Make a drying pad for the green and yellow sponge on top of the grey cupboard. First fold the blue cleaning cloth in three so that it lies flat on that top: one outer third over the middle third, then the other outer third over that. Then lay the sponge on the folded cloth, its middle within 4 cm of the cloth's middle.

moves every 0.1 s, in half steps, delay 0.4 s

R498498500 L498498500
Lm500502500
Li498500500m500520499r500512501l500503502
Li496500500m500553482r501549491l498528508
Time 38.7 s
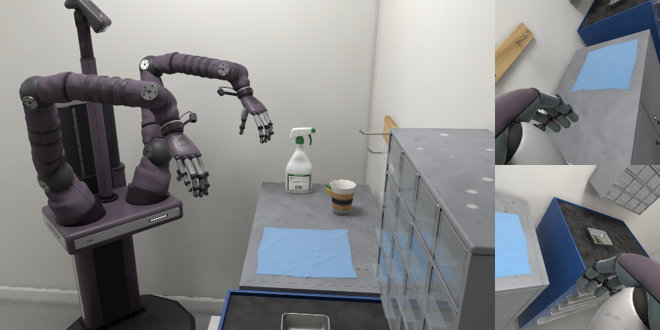C520 R463621544500600500563500422114t515476637i521609641m504609641r487610636l472611618e353558568 L507619661500600500438500579114t515524637i521391641m504391641r487390636l472389618e405561710

Li495500500m502565459r502571464l501567494
Li496500500m503549444r504559438l505575460
Lr502528451l507545439
Lr502505472l504512456
Lm500500495r500500491l502498481
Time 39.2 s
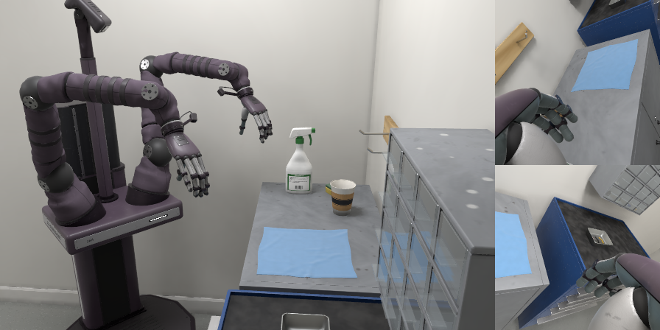C520 R463621544500600500563500422114t515476637i521609641m504609641r487610636l472611618e353558567 L507619661500600500438499579099t515524637i518391641m504431631r488425633l471408625e405561710

Lm500500498r500500495l501499494
Rm500498500 Lr500500498
Ri498500500m500476498r500488501l500497502
Ri496500500m501443479r501451491l498472508
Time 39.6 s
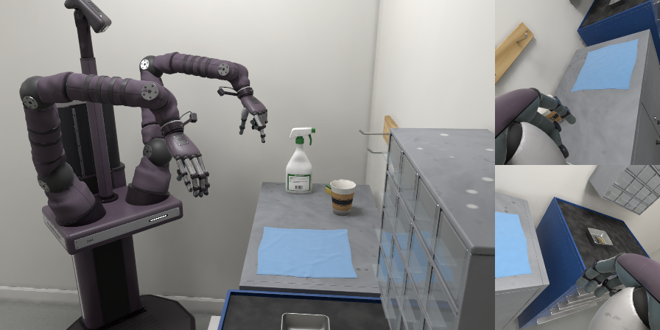C520 R463621544500600500563500422114t515476637i521609641m504609641r487610636l472611618e353558567 L507619661500600500438499579082t515525637i515391641m507465582r491468573l477469567e405561710

Ri495500500m502434452r502429464l501433494
Ri496500500m502456447r504441438l505425460
Rm502483464r502472451l507455439
Rm501496486l504488456
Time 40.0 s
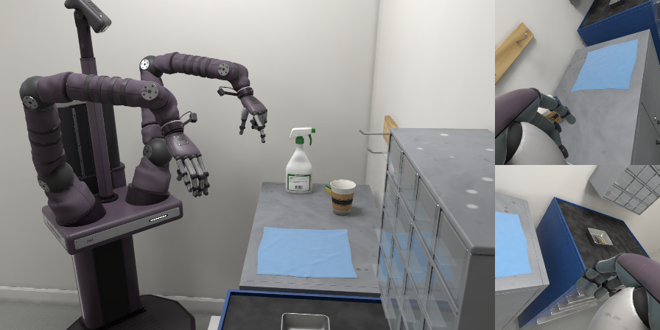C520 R463621544500600500563500422111t515476637i520609641m504594640r487602637l472609619e353558567 L507619661500600500438499579082t515525637i515391641m507465580r491468570l478469563e405561710

Rm500499495r501499492l502502481
Rt500501500i500499500r500501494l501501494 Lt500499500i500501500
R500502498t500511502i500488500 L502502488498498500500t500489502i500512500
R506506496500498500500t500513502i500488500 L512508468496494502500t500487502i500512500
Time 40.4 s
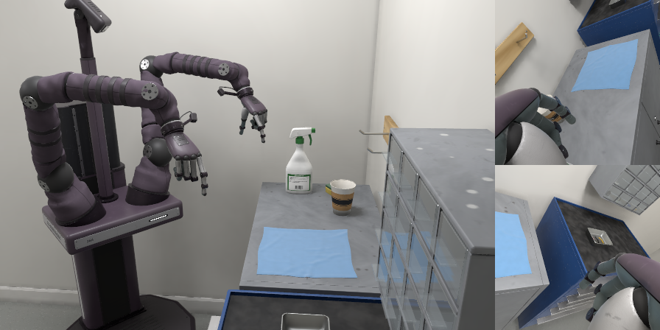C520 R463621544500600500563500422082t515475637i515609641m506536584r491532577l477529573e353558568 L507619661500600500438499579082t515525637i515391641m507465580r491468570l478469563e405561710

R514512494500494500500t500515502i500488500 L528518440494490502500t500485502i500512500
R522518492500492500500i500488500 L542526416492486504500i500512500
R528522490500492498500i500488500 L552530396492484504500i500512500
R534528488500490498500i500488500 L554530384490482506500i500512500
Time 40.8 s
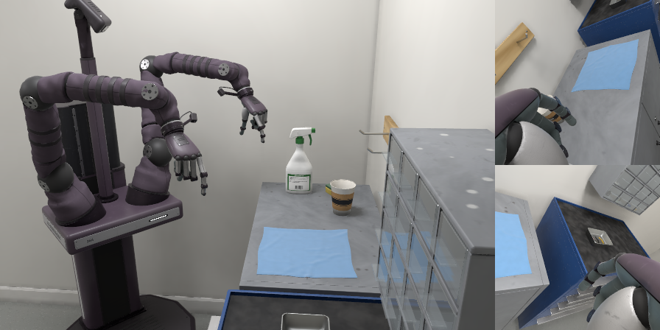C520 R463621544500600500563500422073t515480638i515602641m506535580r491532571l478531563e354558567 L507620660500600500438500578073t515520638i515398641m507465580r491468570l478469563e405561710

R536530486500490498500t500504498i500488500 L556530380490482504500t500496498i500512500
R540532484500488498500t500509499i500488500 L556530380488480504500t500490499i500512500
R540532484500488500500t500511500i500488500 L556532380488480504500t500489500i500512500
R542532484498486498500t500511500i500488500 L556532380488480504500t500489500i500512500
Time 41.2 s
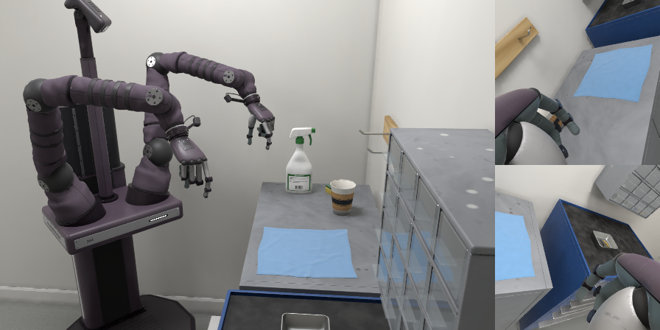C520 R467624543500600500566500425052t515494641i515587641m506535580r491533570l478531563e356560566 L514624646497600496432501573052t515506641i515413641m507465580r491468570l478469563e413557703

R542534484498486498500t500510500i500495500 L556530380488480504500t500491500i500505500
R544534484498486498500t500508500i500496500 L556530380488480504500t500492500i500504500
R544536484500486498500t500507500 L554530382488480504500t500493500
R544536484500486498500t500507500 L554532382488480504500t500493500
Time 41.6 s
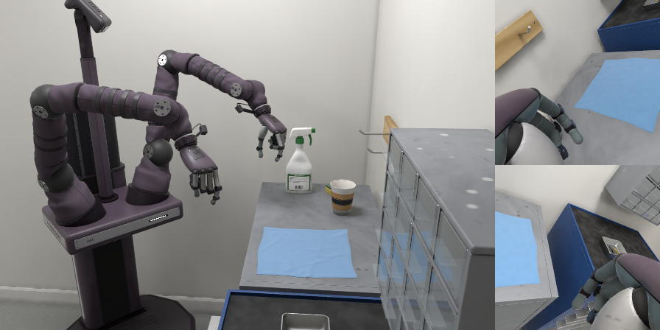C520 R474630540500600500571500429035t515503640i515571641m506535580r491533570l478531563e362564562 L524630625494599489424502565035t515497640i515429641m507465580r491468570l478469563e427554692

R544536484500486498500t500501500i500494499m500500499r500500499 L554532384488480504500t500499499i500506498m500500499r500500499
R544534484500488500500t501514497i502482494m500500496r500500497l500501498 L556528384488480504500t501486497i502518494m500500497r500499497l500499498
R544532484500488498500t500505499i500496499m500500499r500499500l500501500 L556528384488480504500t500496499i500504499m499500500r500500499l500499500
R544534486500488498500t499501500i499507501m500500501r500500501 L556528380488480504500t501487498i501507498m500500498r500500498l500499498
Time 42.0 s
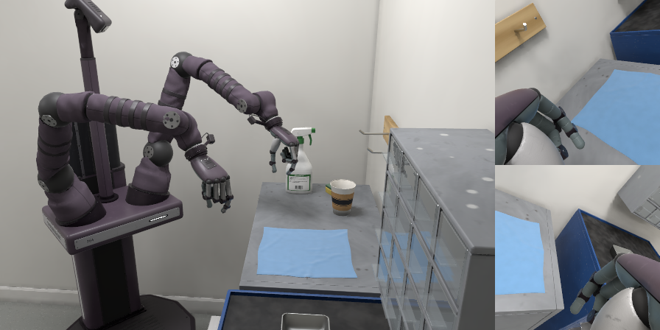C520 R482636537501600500577499436022t515513640i515566641m506535580r491533570l478531563e369568559 L533635604492598483417503556022t515487640i515434641m507465580r491468570l478469563e442554681

R544534486500486498500l500500501 L556528380488480502500t499505502i498488504m500500502r500501502l500500501
R544534486500486498500 L556526382488480502500
R544534486498486498500 L556526384488480504500r500500502
R542532486498486498500 L556528384488480504500i500497500
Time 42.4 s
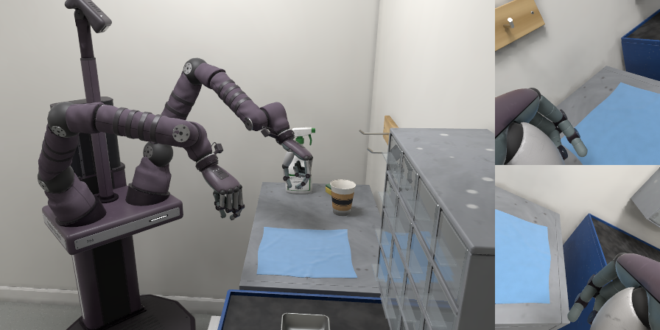C520 R490642534501600500581499442008t516523638i516556638m506535578r491532569l478532562e376575555 L543641584490596475411503545008t516477638i516445638m506465579r491467568l478468562e455559669

R542532486500486498500 L556530384488480504500
R540532486500488500500 L554530382488480502500
R538532486500488500500 L554530382488480504500
R534530488500490498500 L554528384488480504500
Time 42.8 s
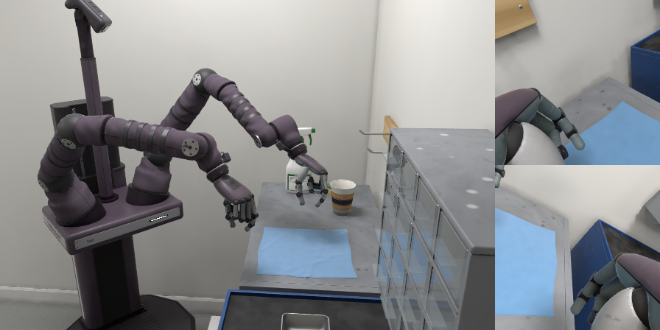C520 R498648531501600499586499449017t515519639i515565640m506535580r491532570l478532562e382582552 L552646563490594468406502535017t515481640i515435641m507465580r491468570l478468562e465566653

R530526488500490498500 L554526388490480504500
R524522488500492498500 L552524394490482502500
R520516492 L544522406490484502500
R514512494498494498500 L536516424492486502500
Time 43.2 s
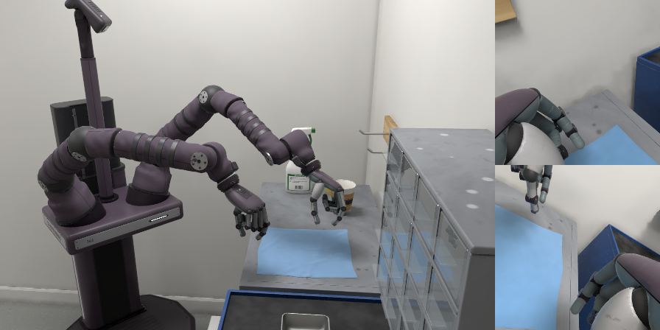C520 R506654529501600500589499455017t515519639i515566640m506535580r491532570l478532562e389591550 L561652543491592461403501524017t515482640i515434640m507465580r491468570l478468562e472578635

R510506496 L524512450494490500500
hold
R500498500500500500500
L498496502
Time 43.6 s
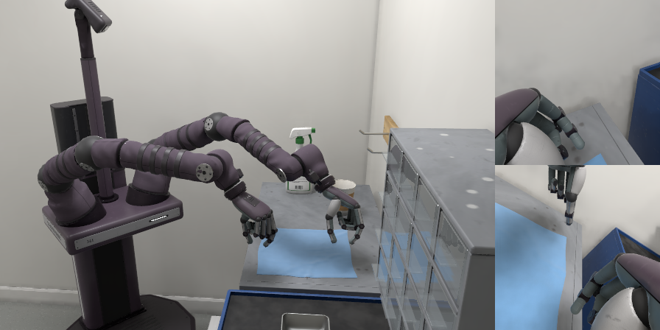C520 R510658527502600500591498459017t515519639i515566640m506535580r491532570l478532562e393598549 L570657525492589455401499515017t515482640i515434640m507465580r491468570l478468562e477598618

hold
L496498502500500500500
hold
hold
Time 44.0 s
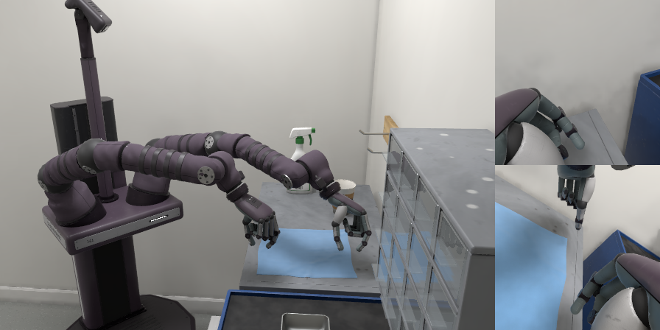C520 R511659527502600499592498461017t515519639i515566640m506535580r491532570l478532562e395600549 L573658520494588453401499511017t515482640i515434640m507465580r491468570l478468562e478612610

hold
hold
hold
hold
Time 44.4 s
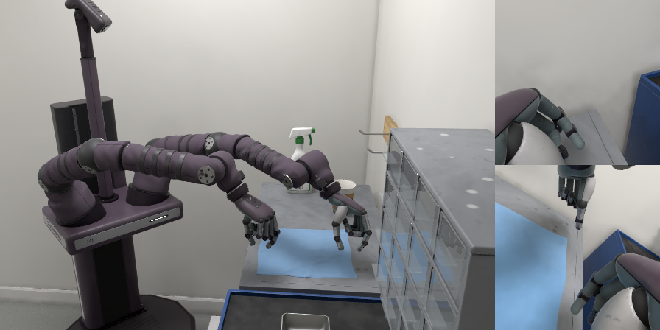C520 R511659527502600499592498460017t515519639i515566640m506535580r491532570l478532562e395600549 L573658520494588453401499511017t515482640i515434640m507465580r491468570l478468562e478613610

R494496502
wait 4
R498508500 L496508502
R502530498 L500530504498500500500
R504556498500498500500 L504556506496500500500
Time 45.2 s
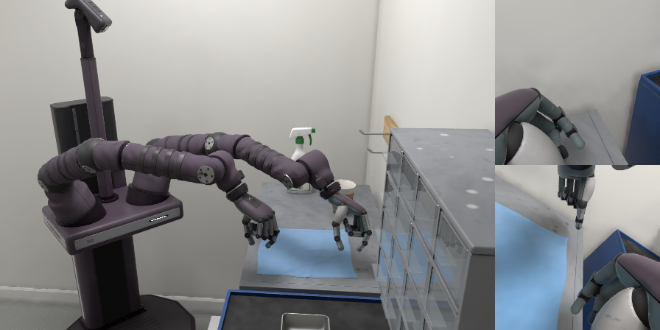C520 R511659527502600499592498460017t515519639i515566640m506535580r491532570l478532562e394599549 L573658520494588453401499511017t515482640i515434640m507465580r491468570l478468562e478613610

R506576498 L506576506494500500500
R506578498 L504578506494500500500
R502570498 L500568502
R498552500500500498500 L498550500
R496532502 L496530498
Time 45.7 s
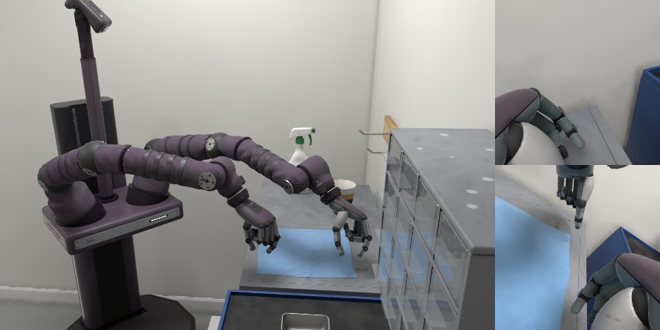C520 R512665526502600499592498461017t515519639i515566640m506535580r491532570l478532562e395601548 L574664520494588452401499511017t515482640i515434640m507465580r491468570l478468562e478614610

R496516502 L496516498
R498508500 L496506498
R498506500 L496504498
R498506500 L494504498
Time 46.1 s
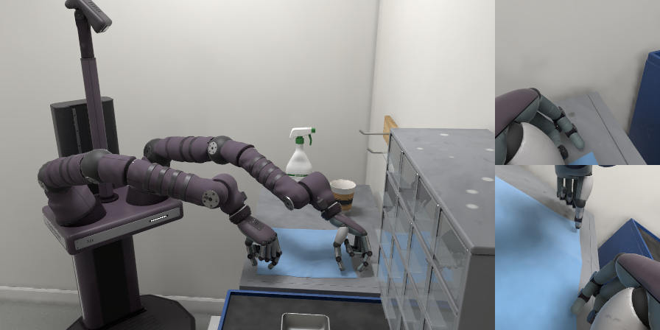C520 R513676526502600499592498461017t515519639i515566640m506535580r491532570l478532562e397607547 L575676520493587451401499511017t515482640i515434640m507465580r491468570l478468562e480617611

R498508500 L494506498
L494506496
Rt500501500
hold
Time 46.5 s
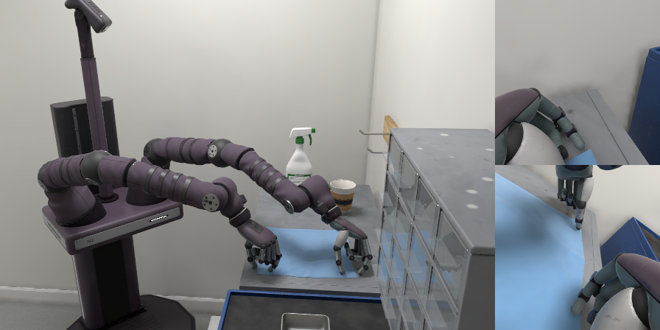C520 R513678526503600499592497461017t515518639i515566640m506535580r491532570l478532562e397608546 L575677520493587450401499511017t515482640i515434640m507465580r491468570l478468562e480619610

Rt501501501
L496506500
hold
hold
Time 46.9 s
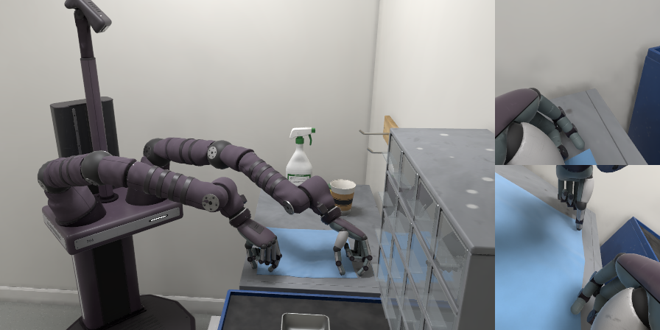C520 R513678526502600500592498461017t515518639i515566640m506535580r491532570l478532562e397608546 L575678519493587450401499511017t515482640i515434640m507465580r491468570l478468562e480621610

Rt500506500i500497501 Lt500494500i500504501
Ri500496501 L492506500
R502508500i500495500 L490508500500500502500i500505500
R504508498500500500500t500506500i500494500 L486508500t500495500i500506500
R506506498t500506499i500494499 L486508500t500495500i500506500
R506506498t500507499i500494500 L486508500i500506500
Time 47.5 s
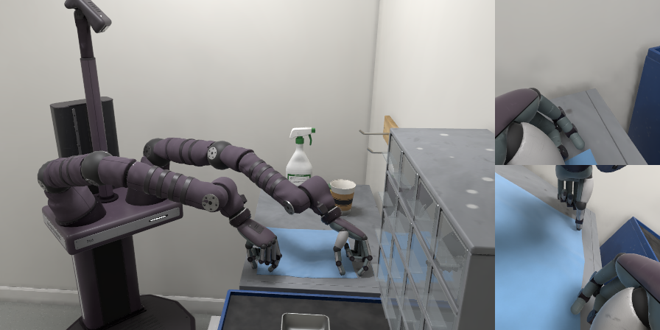C520 R513678526502600500592498461017t515518640i515566640m506535580r491532570l478532562e397608546 L575678519493587450401499511017t515482640i515435640m507465580r491468570l478468562e480621609

R504506498i500494500 L486508500t500495500i500506500
R504504498t500505500i500495500 L484508502t500495500i500506500
R504504498t500505500i500495500 Li499506500
Rt500504500i500495500 L486508502t499495500i499506500
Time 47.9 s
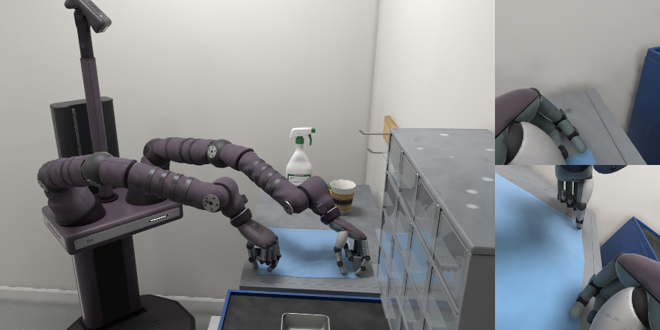C520 R514678526502600500592498461012t515519640i515559641m506535580r491532570l478532562e398609547 L574678519493586450401499511006t516474640i515440641m507465580r491468570l478468562e480620610

R500506500t500506500i500495500 Lt499495500i499506500
Rt500506500i500494500 Lt499495500i500506500
Rt500506500i500494500 Lt500494499i501507499
Rt500506500i500494500 L492510500t500493499i501508499
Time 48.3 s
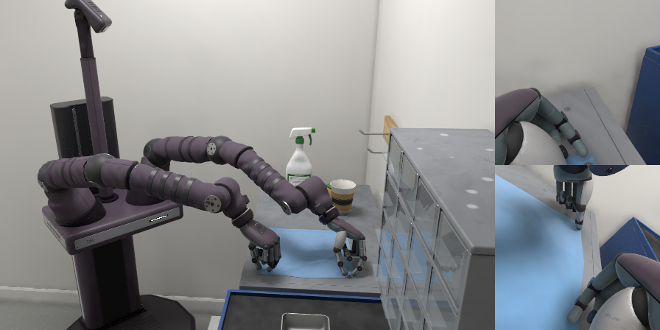C520 R515678525502600500592498461005t515524640i515553641m506535580r491532570l478532562e399611547 L573678519493586450401499511000t516469640i516445641m507465580r491468570l478468562e479617610

Rt500506500i500495500 Lt500496499i500505498
Rt500507499i500499499 Lt500490497i501510496m500500498r500500499l500500499
Rt500508499 Lt501484495i503516493m500500496r500500496l500500497
Rt499508499 Lt501482494i503518492
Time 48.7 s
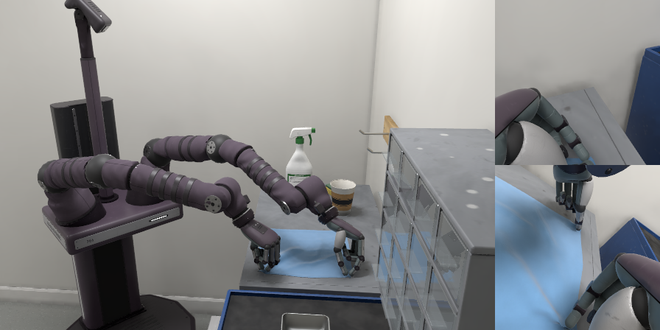C520 R515678525502600500592498461000t515530640i515546641m506535580r491532570l478532562e399611547 L573677519493586450401499511000t515466641i515450642m507465580r491468570l478468562e479616610

R496508500500500502500 Lt501482494m500500496r500500496l500500497
R496508500t500506499 Lm500500496r500499496l500500497
Rt500505498i501494498 Lm500500496
Rt501510496i502489495m500499496r500500497l500500497 Lm500500496r500499497l500499497
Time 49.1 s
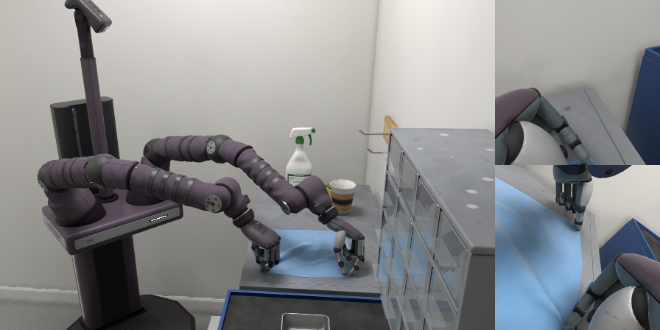C520 R515678525503600500592497461000t515534640i515546641m506536580r491532570l478532562e399611547 L573677519493586450401499511000t515466641i515451642m507465578r491468569l478468561e479616610

Rt501515495i503484493m500500496r500500496 Lm500500496r500499497l500499497
Rt501515495m500500496l500500497 Lm500500496r500499497
Rm500500496r500501496l500500497 Lm500500496r500499497l499499497
Rm500500496 Lm500499497r500499498
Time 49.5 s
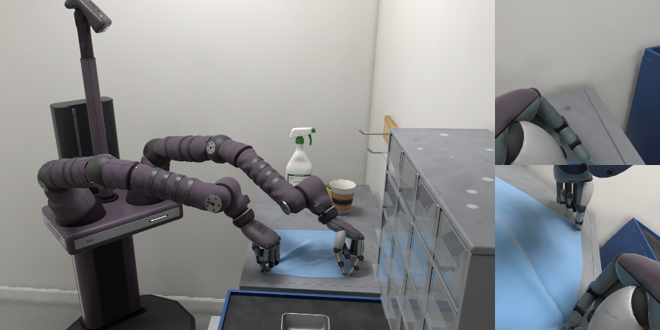C520 R515678525502600500592498461000t515537640i515547641m506536580r491532570l478532562e400611548 L572677519493586450401499511000t515466641i515451642m507465573r491467563l478468557e479616610

R494496508494498500500m500500496r500501497l500501497 L494502506498500500500m500499498r500498498l499499498
R494482518484494500500m500500496r500501497l500501497 L494488514490498500500m500498498l500498499
R496466532474492500500m500500496r500501497 L494474526482496502500
R498452544468490498500m500500496r500501497l500501497 L496460538476496502500
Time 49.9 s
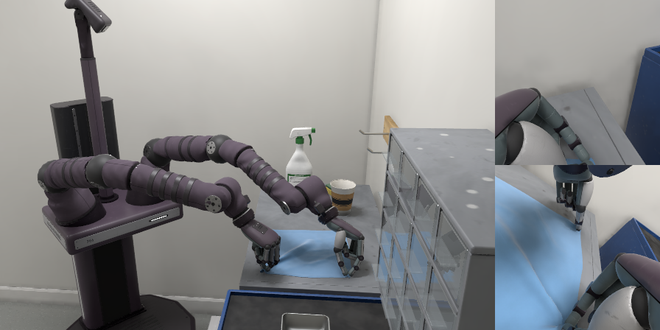C520 R515678525502600499592498461000t515536640i515545641m506536576r491533566l478532559e400611548 L572677519493586450401499511000t515466641i515451642m507464568r491466560l478467554e479616610

R500452546466490498500m500501496r500501497l499501498 L498454544476496502500t501485495i503515493
R500462542468490498500m500501497r500501497l499501498 L498464542478496502500t501489497i502511496
R500476528478494498500m500501497r500501498l499501499 L500476530484496500500t501490497m500501501r500500501l500501501
R498486516488496500500t500506498i501496497m500500499l500501499 L498486516490498500500m500501502r500501501
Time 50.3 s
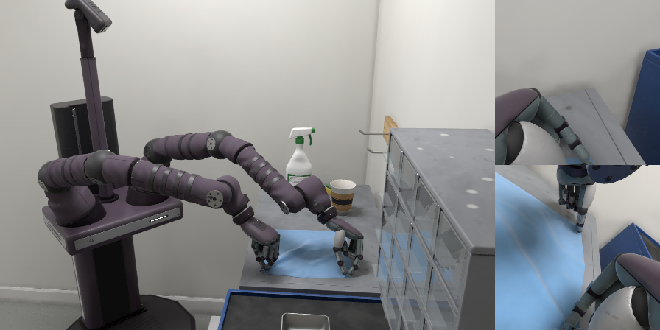C520 R515676527502600492593495464000t515536640i515546641m507536571r491534561l478533555e399607549 L572677520493584446401499510000t515466641i515451642m507462566r491464558l477464552e479611612

Rm500499503r500499503l500500503 Lr500501502l500501502
Rt500507498i501494497m500498506r500498506l501498505 Lm500500502
Rt501515495i502485493m500499504r500499503l500499503
Rm500500499r500501499l500501499
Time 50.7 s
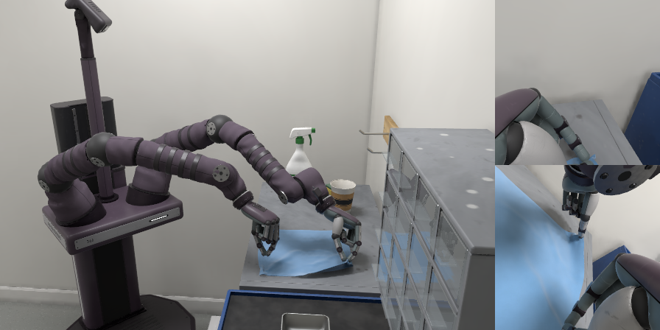C520 R516669533504597475595488471000t515536640i515546641m507538567r491536558l477534552e399597556 L572670526494576435400499508000t515466641i515451642m507462566r491464558l477464552e479600619

Rm500501497r500501497l500501497
Rm500501497r500501497l500501497
Rt502513496i503486494m500501498r500501498
L494496500
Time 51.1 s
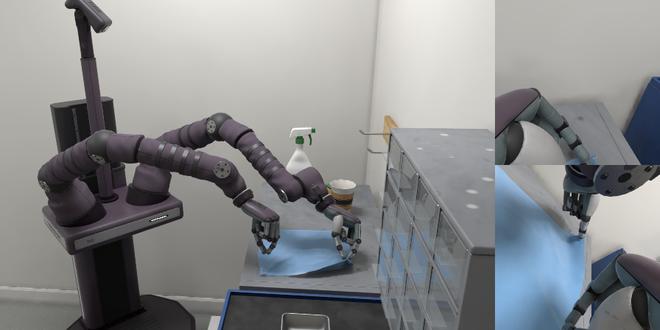C520 R516668533504596473595488471000t515537640i515547641m507536571r491534562l478533556e399596557 L573669527494575434400499508000t515466641i515451642m507463568r491465560l477465554e479599620

Rt501513496m500500499
Rt500511497i501488495
Ri501489495m500499500r500499501l500500501
Rt501509497i501490495m500499501
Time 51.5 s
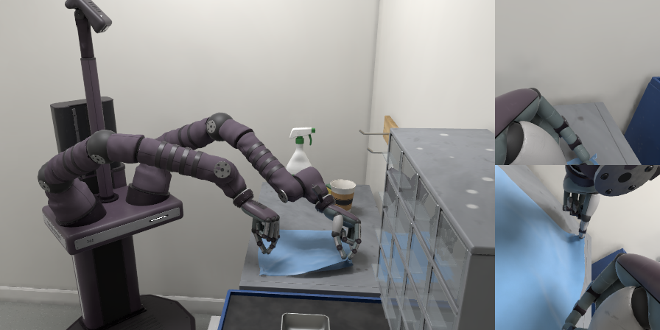C520 R516668533504596473595488471000t515537640i515547641m507537567r491536558l477535553e399596557 L573669527494575434400499508000t515466641i515451642m507463568r491465560l477465554e479599620

Rt501508497i501492496m500499503r500499502l500499502
Ri501491496m500499503r500499503l500499502
Rt501512496i502487494m500500502r500500502
Rt501514495i503485493m500501499r500500499l500500499
Rm500501498r500501497l500501498
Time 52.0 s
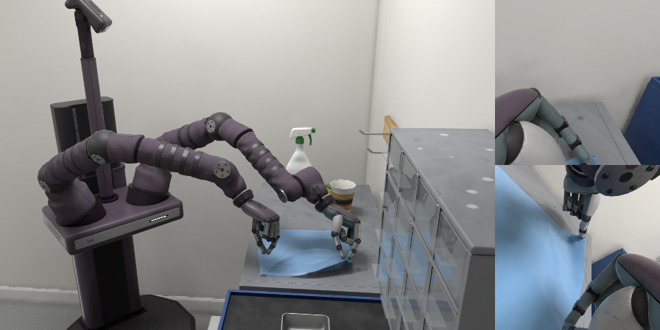C520 R516669533504596473595488471000t515537640i515547641m507536567r491535559l477535553e399596557 L572669527494575434400499508000t515466641i515451642m507463568r491465560l477465554e479599620

Rm500501497l500501498
Rr500501498
Rl500501499
hold
Rm499500499
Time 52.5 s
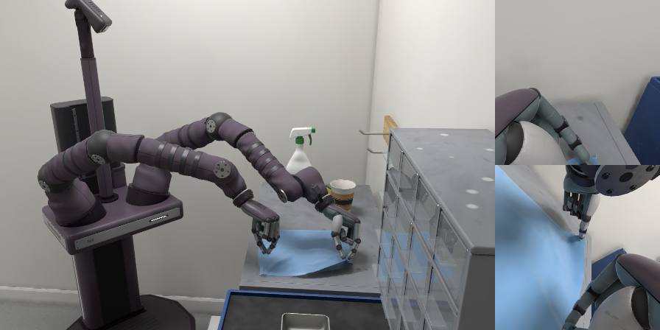C520 R516669533504596473595488471000t515538639i515547641m507537568r491535560l477534554e399596557 L572669527494575434400499508000t515466641i515451642m507463568r491465560l477465554e479599620

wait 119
R496498498502500500500
R496504488510502500500t501506498i501493496m500500502r500499502l500499502
R494510474520504502500t500492500i500507499m500499506r500497507l500498505
R492516462528504504500t500482500i499517499m500496510r500498508l501496508
R492518456532504504500t499482500i499517500m500498511r500499507l500497507
R492526460532504504500t500488500r500499506l500499505
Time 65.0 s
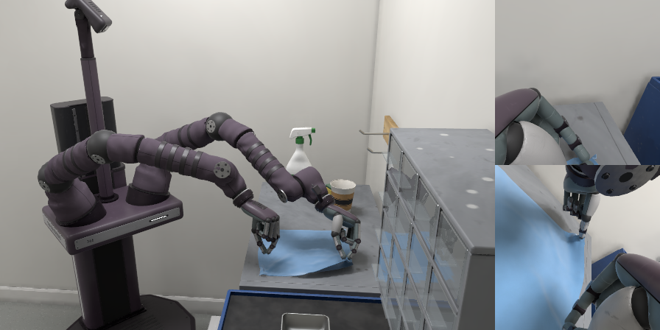C520 R516669533504596473595488471000t515538639i516547641m506537566r491536558l477536552e399596557 L572669527494575434400499508000t515466641i515451642m507463568r491465560l477465554e479599620

R492532466528504502500m500501504l500500503
R492540478520504502500
R494538488
R496530496
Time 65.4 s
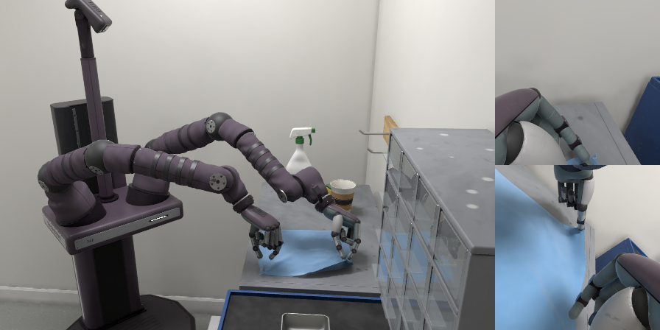C520 R515671529502599486595494468010t515523640i515561640m507534576r491534566l478532560e399603551 L572669527494575434400499508000t515466641i515451642m507463568r491465560l477465554e479599620

R498518500
R496516500
R496512500i500501501
hold
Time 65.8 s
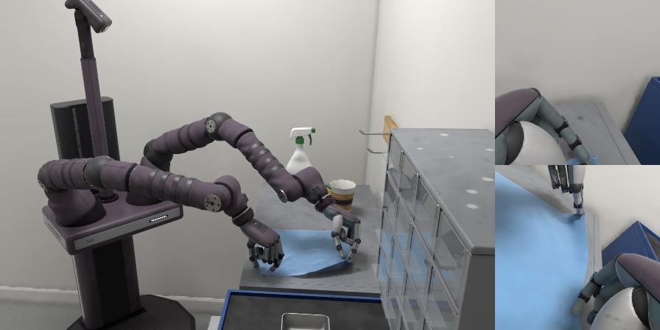C520 R514677525500600500594500466016t515518639i515565640m507535580r491532570l478532563e399613546 L572669527494575434400499508000t515466641i515451642m507463568r491465560l477465554e479599620

R496510500
R496508500i500502501
Rt499502501
hold
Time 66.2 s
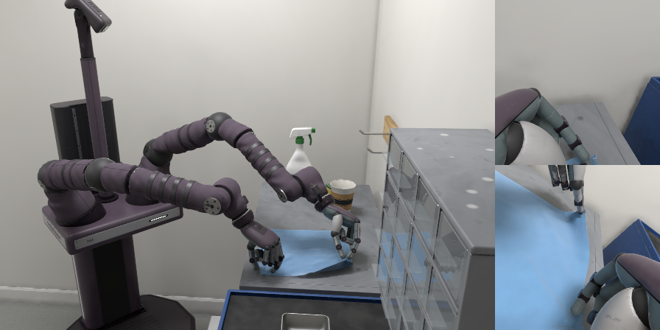C520 R514678525501600500594500465017t515518639i515565640m507535580r491532570l478532563e399614546 L572669527494575434400499508000t515466641i515451642m507463568r491465560l477465554e479599620

R496508502500500500500i500503501
hold
hold
R496508500
Rt500502499
Re500526490
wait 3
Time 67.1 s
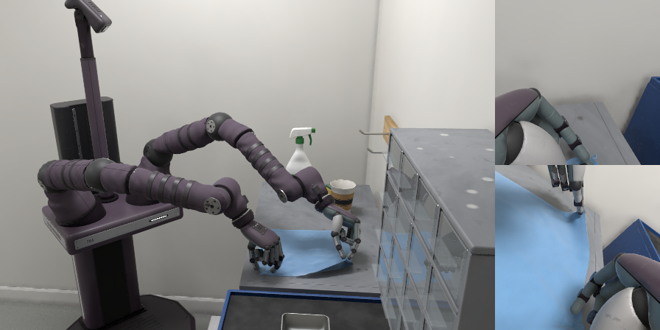C520 R514678525500600500594500465017t515518640i515566641m507535580r491532570l478532563e399614546 L572669527494575434400499508000t515466641i515451642m507463568r491465560l477465554e479599620

hold
hold
Rt500499500
hold
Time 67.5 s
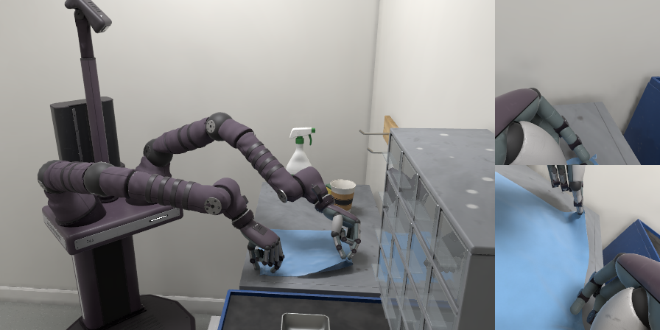C520 R514678525501600500594499465015t515519639i515565640m507535580r491532570l478532563e399616545 L572669527494575434400499508000t515466641i515451642m507463568r491465560l477465554e479599620

hold
R496508502500500504500
hold
R496506502t500499501i499503501
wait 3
Re506524496
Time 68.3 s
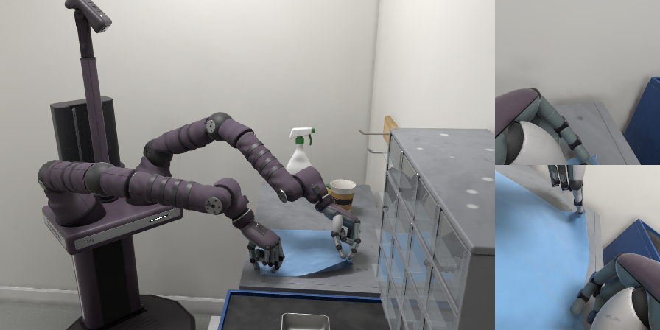C520 R515678525500600500594500465016t515519639i515565640m507535580r491532570l478532563e399616545 L572669527494575434400499508000t515466641i515451642m507463568r491465560l477465554e479599620

Rt500499499
R496506500502500502500
R496506500502500504500
hold
R496508500500500504500
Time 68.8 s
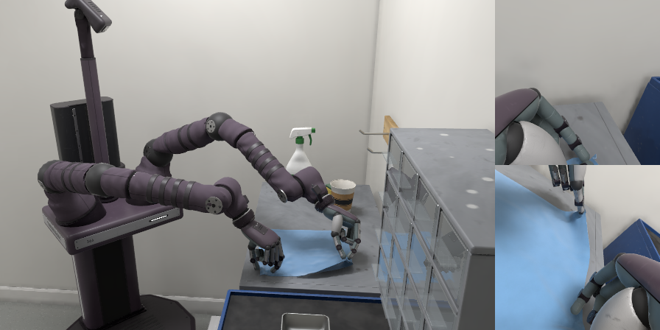C520 R515678525500600500594500465016t515519640i515565640m507535580r491532570l478532563e399617545 L572669527494575434400499508000t515466641i515451642m507463568r491465560l477465554e479599620

Rt500500501
Ri500503502
hold
hold
